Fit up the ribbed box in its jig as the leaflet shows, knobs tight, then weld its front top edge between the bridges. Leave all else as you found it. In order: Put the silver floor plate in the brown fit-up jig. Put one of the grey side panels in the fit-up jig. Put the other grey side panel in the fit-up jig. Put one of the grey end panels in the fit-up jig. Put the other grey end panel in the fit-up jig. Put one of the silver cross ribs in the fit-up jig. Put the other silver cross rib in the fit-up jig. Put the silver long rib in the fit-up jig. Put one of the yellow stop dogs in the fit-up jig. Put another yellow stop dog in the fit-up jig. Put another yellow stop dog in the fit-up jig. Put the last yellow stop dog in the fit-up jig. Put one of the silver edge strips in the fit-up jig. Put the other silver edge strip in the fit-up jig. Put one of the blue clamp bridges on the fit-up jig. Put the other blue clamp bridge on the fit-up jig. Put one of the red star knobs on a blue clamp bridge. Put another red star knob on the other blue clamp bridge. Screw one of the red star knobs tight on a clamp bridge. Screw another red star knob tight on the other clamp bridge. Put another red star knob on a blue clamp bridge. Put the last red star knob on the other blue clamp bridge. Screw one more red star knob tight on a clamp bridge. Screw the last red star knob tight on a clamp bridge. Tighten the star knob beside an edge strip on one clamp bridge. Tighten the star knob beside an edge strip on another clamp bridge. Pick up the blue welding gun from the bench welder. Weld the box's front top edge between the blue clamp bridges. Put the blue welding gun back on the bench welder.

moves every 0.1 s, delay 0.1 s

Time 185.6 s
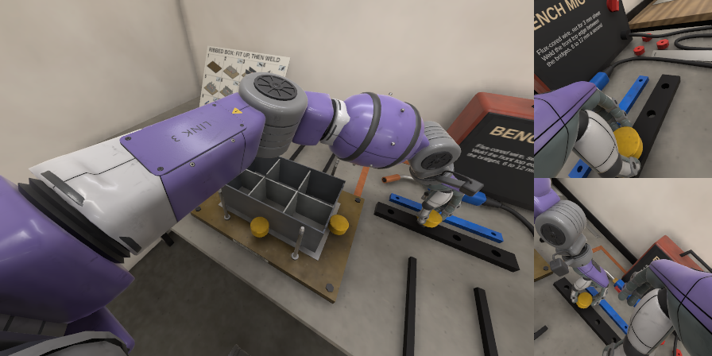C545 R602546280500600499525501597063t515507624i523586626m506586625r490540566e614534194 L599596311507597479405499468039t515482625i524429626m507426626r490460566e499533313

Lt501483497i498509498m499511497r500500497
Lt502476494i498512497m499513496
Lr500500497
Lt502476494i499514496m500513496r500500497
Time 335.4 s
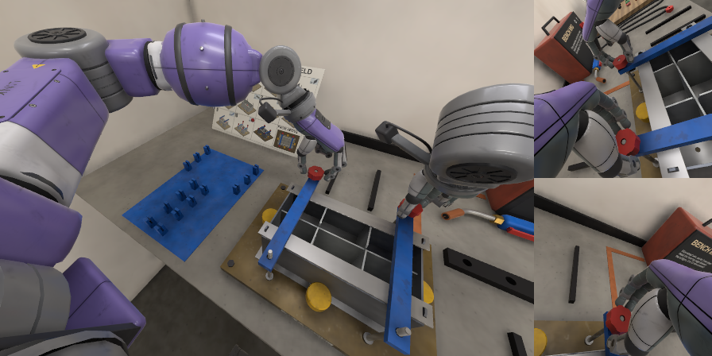C545 R569574302500600500582500558040t514519624i524574625m507575625r490542559e597498236 L527574327499600501402499517040t516481625i524426626m506426625r490459559e431520323

R501500498500457501500m499500500 L500501499500457500500
R500499499500456500500r500498504 L501500500500456500500r500500503e510496502
R500500499500455501500r500499502 L500500500500455500500
R501500500500455501500e511510473 L501499500501454500500
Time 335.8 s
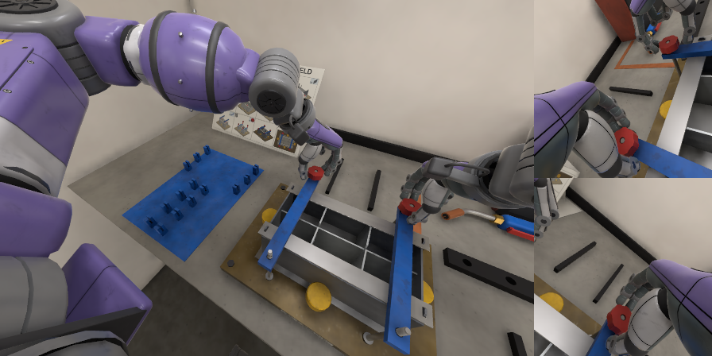C545 R568573301500600499533501594042t515518624i524575625m506575625r490541565e607505221 L527574326499600500409499458041t515481624i524425626m506425626r490460565e431514322

R501500500501456501500 L501499500501456500500
R501500500501459501500 L501500501501459500500
R501500501500460502500e508527497 L500501500501460500500
R501499502500459501500e508539505 L501500500501458500500
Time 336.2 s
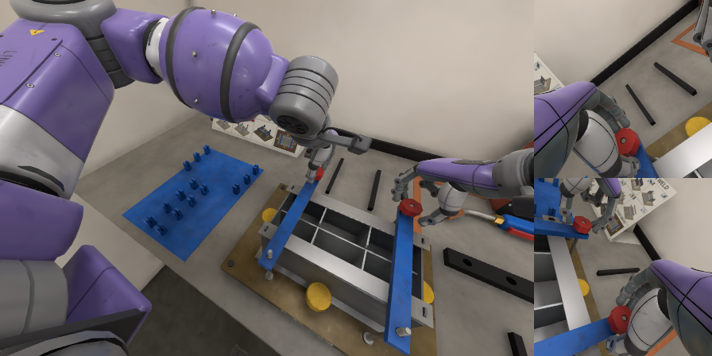C545 R568573301500600500472501596042t515518624i524575625m506575625r490540566e610510214 L527573326499600500450500414041t515481624i524425626m506425626r490460566e442512324

R501500501501456501500 L501500500500455501500
R501500500501452501500e499537523 L501500500500451501500e548494497
R501500500500447500500 L500501500500447501500e551485490
R500501500500443500500 L500501500500443501500e551475483
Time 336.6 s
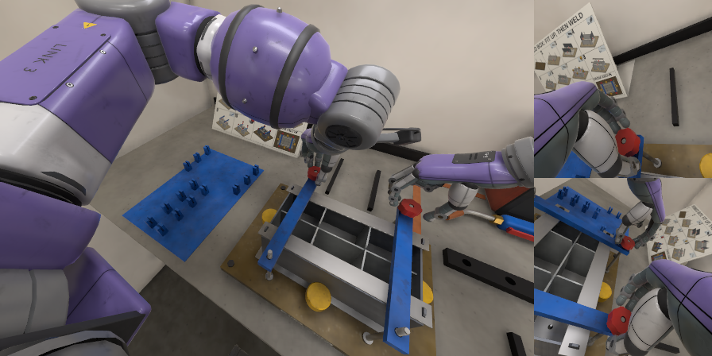C545 R569573301499600500422500563042t515518625i524575625m506575625r490540566e612524219 L527573326500600500510500400041t515481624i524425626m506425626r490460566e460510324

R500499501501441500500 L500499500500441501500e547473479
R499500501500453500500 L500499500500454501500e535481482
R499500501500476499500 L501499499500477500500
R500500501500493499500 L500499499500493500500
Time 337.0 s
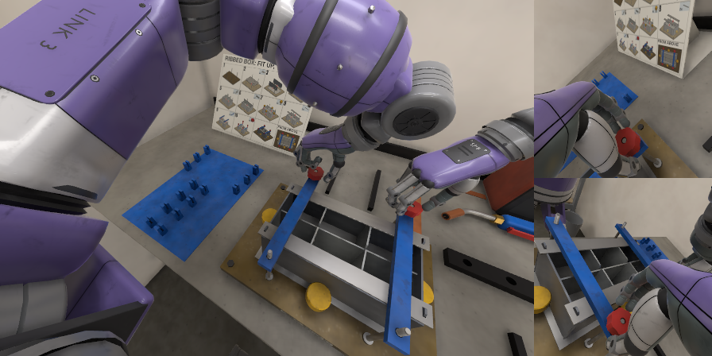C545 R569573301498600500400498491042t515518625i524575625m506575625r490540566e605529236 L527573326499600500576501435041t515481624i524425626m506425626r490460566e478501317

hold
hold
R500500500500501499500t500505500i500496500m500495500 L501501500500502500500t500495500i500507500m500505500
R500500500500502499500
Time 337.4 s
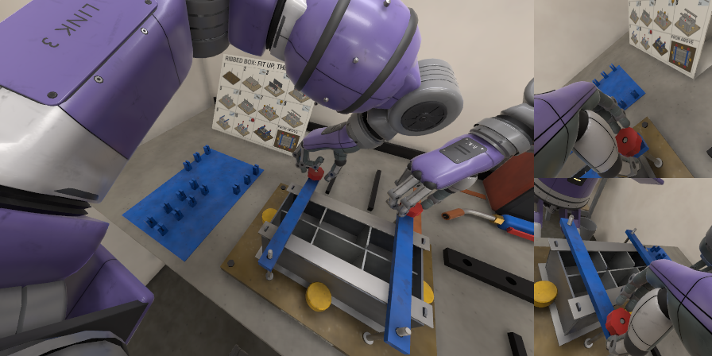C545 R569573302499600500401499485042t515518625i524575625m506575625r490540566e604529238 L527573326499600500580501440041t515481624i524425626m506425626r490460566e479500317

Rt500505500i500496500m500495500 L500500500500502500500t500495500i500507500m500505500
R500500500500505500500t500505500i500496500m500495500 L500500500500505500500t500495500i500502500m500506500
R500500500500524500500t501500500i500496500m500495500 L500500500500524500500t500496500i500501499m500506500
R500501500500545500500i500496500m501500500 L500500500500545500500t500497499i499505499m500502499
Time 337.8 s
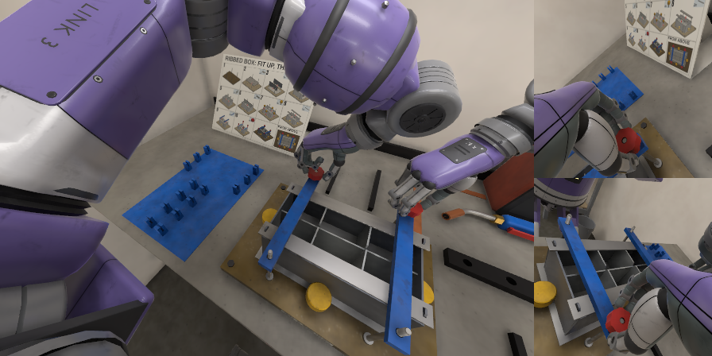C545 R569573302500600500401500489032t515523625i524570625m506570625r490540566e605529237 L528573326499600500577501437031t515476625i524430626m506430626r490460566e479500317

R500501499500557500500t501502499i499500500m500499499e519493453 L500500499500557500500t501491498i499509498m500504498r500500498e461491506
R501500500501558500500t501509499i499499500m500496499 L500501499500557500500t501484496i499511498m500507497r500500497
R501499501501554500500t501515497i499495499m500492498r500500497e509480463 L500500499499553500500t501483495i499511497m500508497e450509511
R501500500501548500500t501518496i499492498m500489497 L500500500499547500500i499512497m500509497r500500497
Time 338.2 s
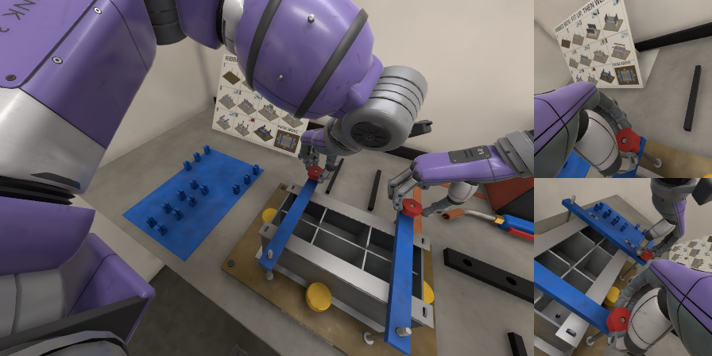C545 R569573302501600500417501556030t515524624i524569625m506570626r490540566e611526221 L527573326499600501517501401029t515475624i524431626m506431625r490460564e465498319

R501500500501545500500i499491498r500500497 L500500500499544500500t501484496r500500497
R501500500501544500500m499489496r500500497 L500500500500544499500
R501500500500544500500m499488496e499495502 L500500500499544499500t502485497i498510498m500507498r500500497e456511498
R501500500500545500500r500500497 L500501500499544500500t502483495i498511497m500508497
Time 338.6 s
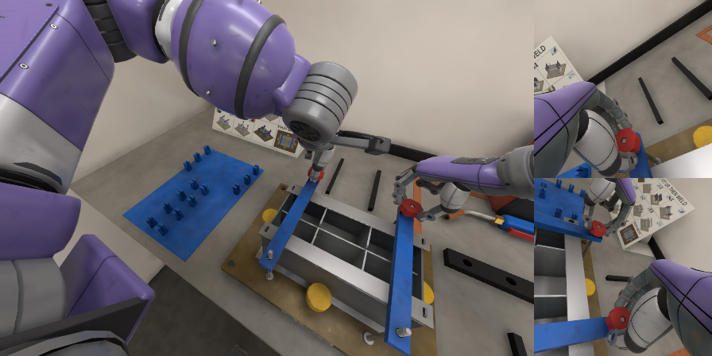C545 R569574302501600500468500595028t516526624i524568625m507570626r490540562e612520213 L527574326499600501454501411028t514475624i525432626m506432625r490460561e445504322

R501500500501546500500r500501497 L500501499499545501500r500499497
R501500500501545500500 L500501499499545500500
R501500499501544500500e488492532 L500501500499544500500
R501500499500541499500t499517495r500501498 L500501500500540500500t503483496r500499499
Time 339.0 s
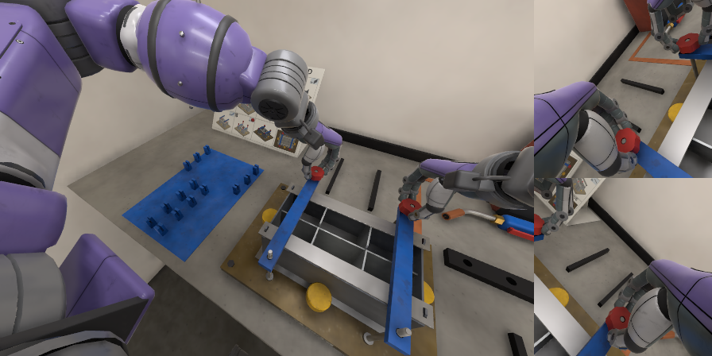C545 R569574302501600500531500595027t516526624i524568625m506569626r490541558e610518221 L527574326499600500410500457028t514475624i524432626m506432625r490459557e432508321

R501500499500542499500t499515496i499493498m500490497 L500500500500541500500e498531507
R501501499500543500500t499516495i499491497m499489496 L500500500500543500500e505543511
R501501499500546500500r500501499e477492538 L500501500499546500500m500507498r499499499e515540511
R501501499499550500500t498515496i498493498m499490496e468478539 L500501500500551500500
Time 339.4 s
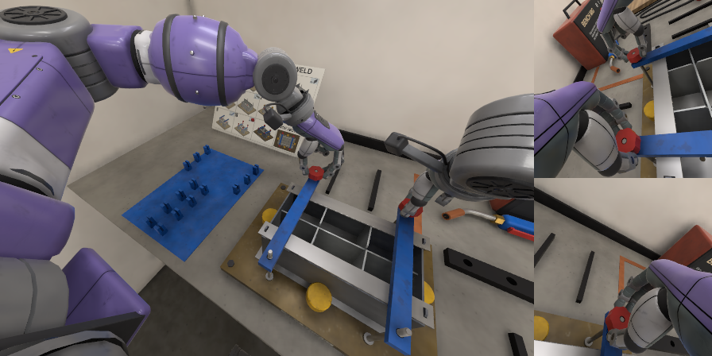C545 R569574302501600501580499561028t517525624i524567625m507569626r490542556e604515235 L527574327500600501401499514028t515475624i524432625m506432625r490458556e431519323

R500501498499555500500t499517495m500490496e460464537 L500501499500556500500
R500501498500557500500t499517496m500490497e458465532 L500501499500558500500
R500500498500557499500i499492498e461475527 L500501499500557501500
R500500498500540500500t498517496 L500501499500541501500
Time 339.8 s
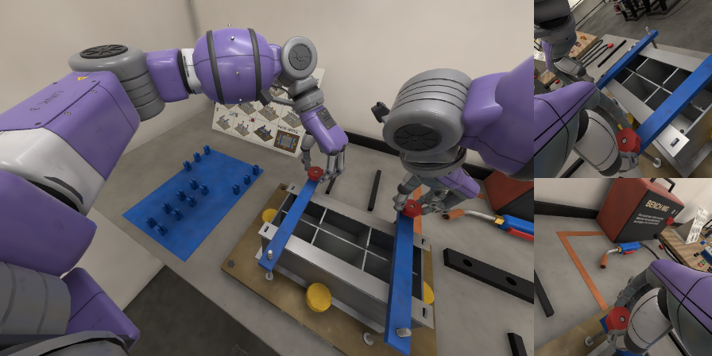C545 R569574302500600500599500490027t516525624i524567625m506568625r490543556e590504250 L527574327500600500438500578028t516475624i524432625m506432625r489457556e445527327

R500500499500517500500
L500501499501504501500
hold
R500500500500500500500
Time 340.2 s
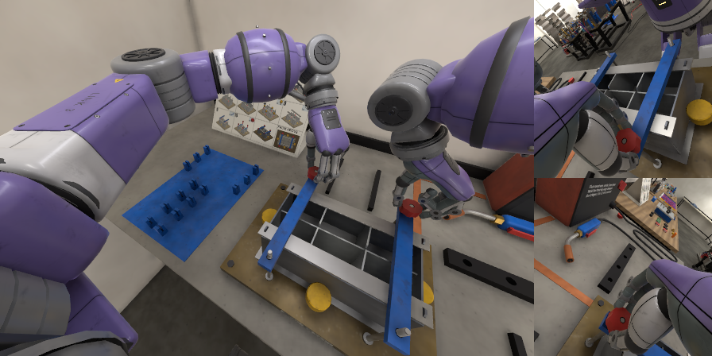C545 R569574302501600500589499455027t515524624i524566625m506568626r490543556e583502254 L527574327500600499470501595028t516476624i524433625m506433625r489457556e455528327

hold
Lt500482495m500506498
hold
R500500500500500500500t501518495i498494498
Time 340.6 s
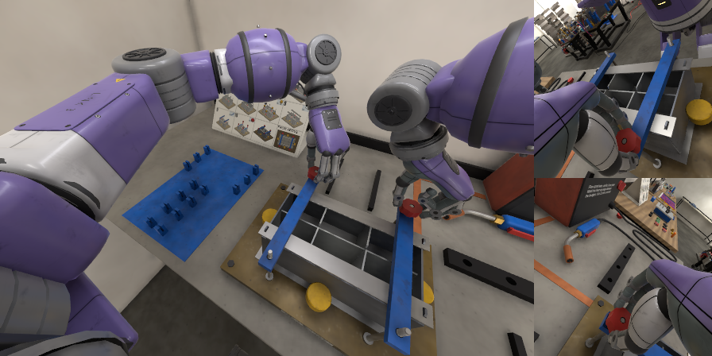C545 R569574302501600500589499455027t514525624i524566625m506568626r490543556e583502254 L527574327500600500470500595028t516476624i524433625m506433625r489457556e456528327

hold
hold
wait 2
R500500498500499500500t501510498i500496499m500494498 L500501500500499500500t501490498i499505499m500503499
R499500498499494501500t500501500i500499500m500499500e499493497 L500501500500495500500t500499500i500501500m500501500
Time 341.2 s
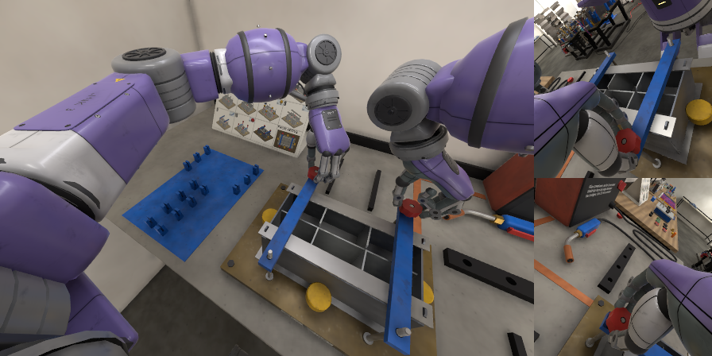C545 R569574302501600500589499455027t514525624i524567625m506568626r490543556e583502255 L527574327499600500470500595028t515476624i524433625m506433625r489457556e456528327

R499501498499475501500t500499500i500501500m500501500 L500501500501476500500t500501500i500499500m500499500
R499501498500455501500t499499500i499502500m500502500 L499501500501455500500t500501500i500498500m500498500
R498500498500444500500t499498500i500502500m500503500e523489470 L498500500501444499500t501501500i500498500m500498500e448493494
R499499499500443500500t499498500i500502500m500503500 L499500500501442499500t501502500i500497500m500498500
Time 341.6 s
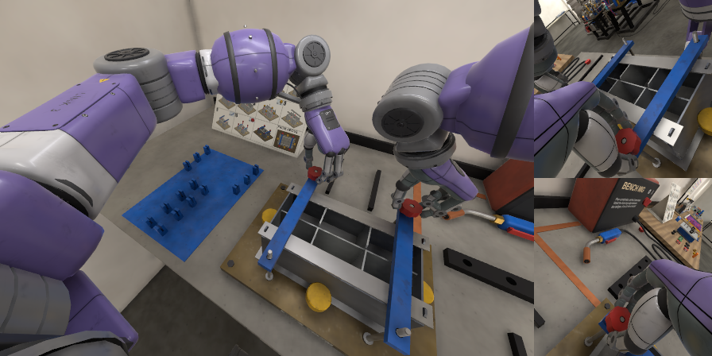C545 R569574302500600500599500486031t516522625i524569625m506569626r490543556e586499250 L527574327499600501441499581032t514478624i524431626m506431625r489457556e447528327

R499500500500447501500t500496500i500505500m500505500r500499503 L500499500500447498500t500504500i500494500m500495500r500501503e461483490
R499500500501451501500i500505500r500499505 L500499500500451498500m500494500r501502506
R499500499501455501500r500499506 L500498500500455498500t500502500m500496500r501502508e483481492
R500500499500456501500i500501500r500499506e529520461 L500499499500455499500i499499500m500499500
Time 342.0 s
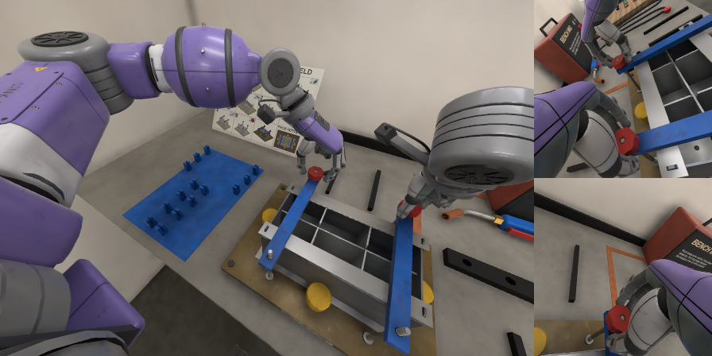C545 R569574302500600500582500558040t515519625i524574625m506574626r490542558e597498236 L527574327499600501402499519040t515481624i524426626m506426625r490458558e431522324

R501500499500456501500r500499505 L501499499500456499500m500501500r500501504e502482497
R501500499501456501500e522521462 L501500499501456500500
R501500499501455501500r500499502 L501499500501454499500r500500502
R501501500500454501500 L501499500501453499500e527488505
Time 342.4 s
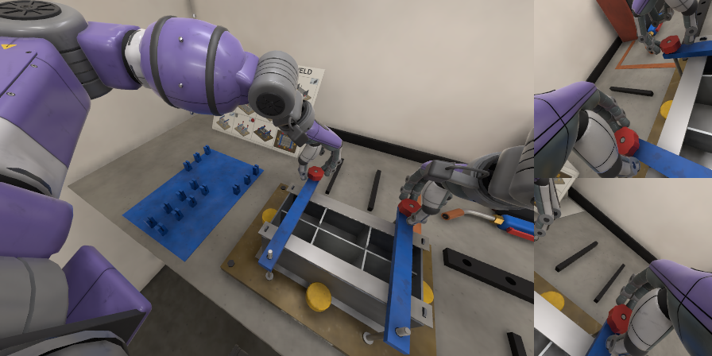C545 R568574301500600499532501595042t515518625i524575625m506575626r490541565e607505221 L527574326499600501409499458042t515482624i523425626m506425625r490460565e431515322

R501500500500457501500 L501500500500457499500
R502499501501459501500 L501500500500459500500
R501499501501459501500e507525499 L500500500500458500500e541492503
R501500501500458501500e507537506 L501500500500457501500
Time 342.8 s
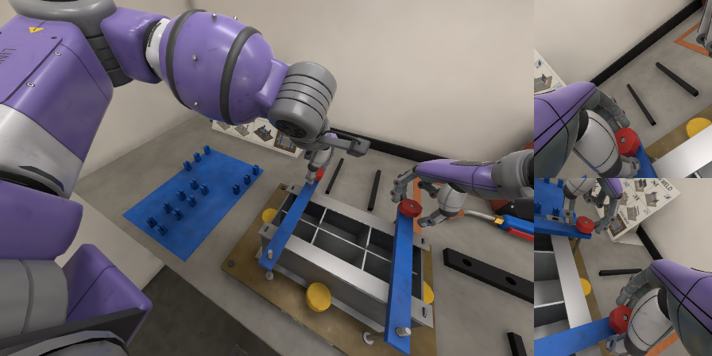C545 R569574301500600499470501595042t515518625i524575625m506575626r490540566e610511214 L527574326501600501452501413042t515482624i523425626m506425625r490460566e443511324

R501501500500455501500 L501500500500455501500
R502501500500451501500e498532526 L501500500500451501500e549496497
R501500501500446500500 L500502500500446501500e550489491
R500500501500442500500 L500501500500442501500e550479484
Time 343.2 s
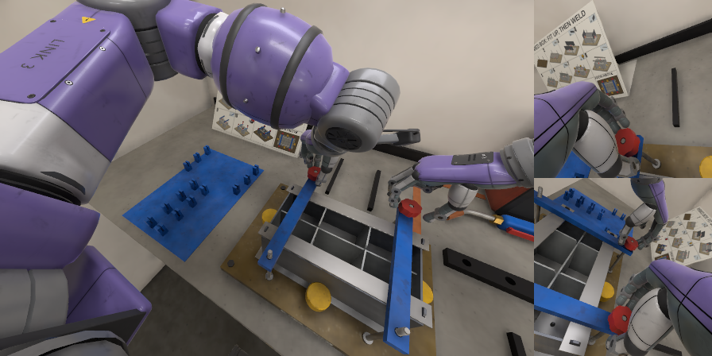C545 R569574301500600499420500560042t515518625i524575625m506575626r490540566e611524219 L527574327501600501512501401042t515482624i523425626m506425625r490460566e461509324

R499500501501442500500 L500500499500442500500e545476480
R499500501500457500500 L500498499500457500500
R499500501500479500500 L501499499500480500500e514494493
L500500499
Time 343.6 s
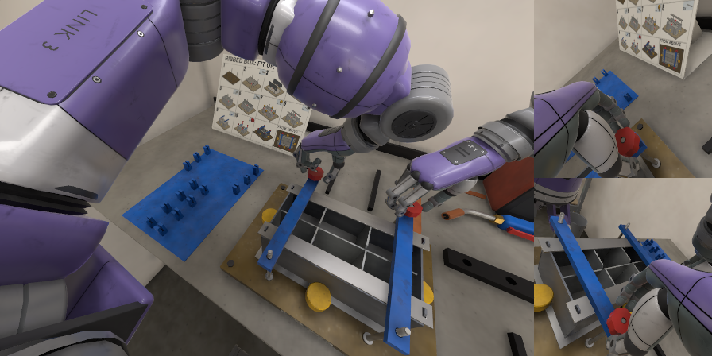C545 R569574301499600500401499489042t515518625i524575625m506575626r490540566e605528236 L527574326500600501577501436042t515482624i523425626m506425625r490460566e478501318

hold
L500500500
hold
hold
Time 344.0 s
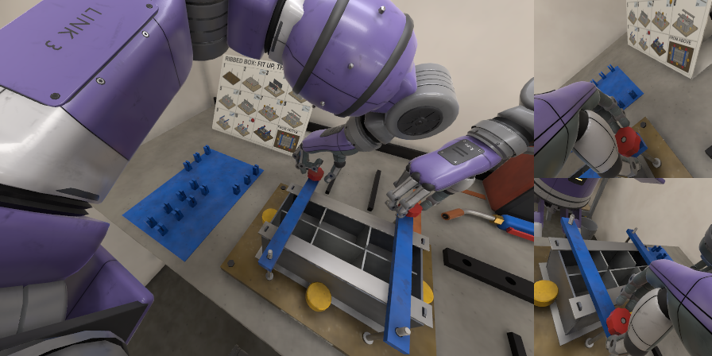C545 R569574302499600500401499485042t515518625i524575625m506575626r490540566e604528238 L527574326500600501579501439042t515482624i523425626m506425625r490460566e479501317

L500500501
L500500501500499500500
hold
hold
R500500500500501500500t500502500m500498499 L500500500500501500500t500499500i500502500m500501500
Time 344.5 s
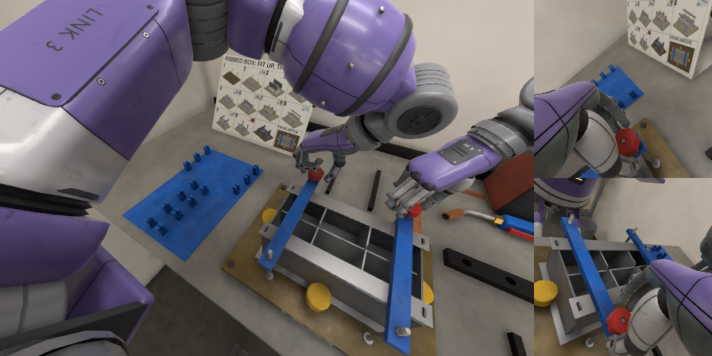C545 R569574302499600500401499485042t515518625i524575625m506575626r490540566e604528238 L527574327500600501580501439042t515482624i523425626m506425625r490460566e479501317

Rt500505500i500495500m500494499 L500500500500502500500t500495500i500505500m500505500
R501500500500502500500t500505500 L500500500500502500500i500505500m500505500
R500500500500506500500t500505500m500495500 L500500500500505500500t500495500i500506500m500505500
R500500500500524499500t500505500i500496500m500496500 L500500500500524500500t500496500i500506500m500505500
